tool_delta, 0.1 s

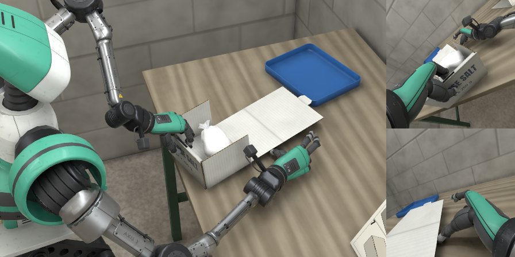R 208 1213 1294, 8 39 92, 92 -38 8, 96, tips 15 -12 122, 24 106 124, 6 106 125, -10 41 66, -21 39 59. L -92 1177 1259, 21 97 12, -91 24 -35, 7, tips 16 -33 124, 23 -57 124, 6 -54 124, -10 -44 55, -22 -41 51. Base. Camera 1253, -4 66 75, 100 5 0

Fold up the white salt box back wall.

R499500500500500500500t500496498i500500500m500501500r500500500l500500500 L501502506500501499493t501491497i500503499m500501500r500501500l500500500 B500500500
